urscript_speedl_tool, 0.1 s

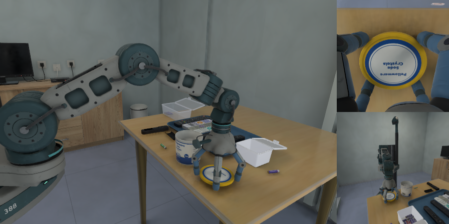R 169 414 627, 0 100 0, 24 0 97, 112, tips 0 -65 157, 66 0 158, 0 66 158, -65 0 158. Camera 443, 0 30 95, 100 -1 0

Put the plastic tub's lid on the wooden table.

speedl(in_tool([0.000, 0.002, 0.013, 0.00, 0.00, 0.00]), a=5)
rq_move(100)
set_thumb([0.000, 0.000, 0.000])
set_index([0.000, 0.000, 0.000])
set_middle([0.000, 0.000, 0.000])
set_ring([0.000, 0.000, 0.000])
